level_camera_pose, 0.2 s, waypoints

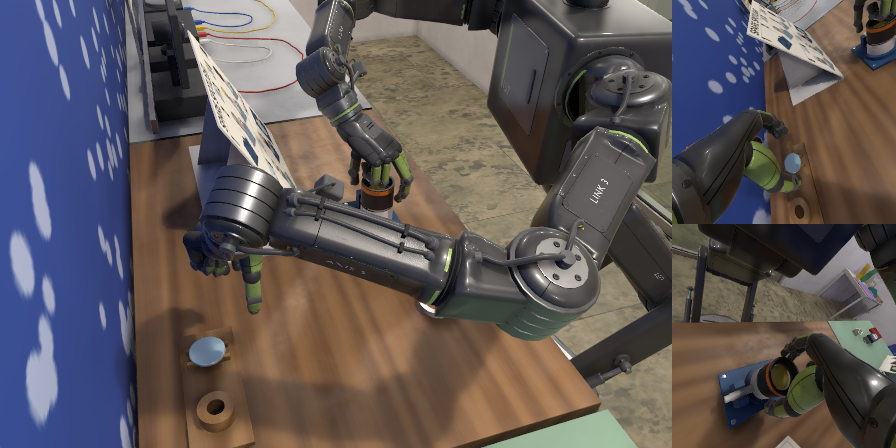R 72 569 829, 0 100 -1, 87 0 -50, 75, tips 15 2 124, 24 91 125, 6 92 125, -10 40 65, -21 39 59. L -124 506 518, 0 100 0, 48 0 -88, 66, tips 15 -6 124, 24 -87 126, 7 -88 125, -10 -40 66, -21 -39 59. Base. Camera 658, 0 62 78, 100 0 0
R518642457500600499587500450075t500500500i500500500m500500500r500500500l500500500 L469627380500600500548500412066t500500500i500500500m500500500r500500500l500500500 B500500500

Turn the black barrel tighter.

R518642458500600500596500473074i500501500 L469627380500600500548500412067r500499500l500500499 B500499500
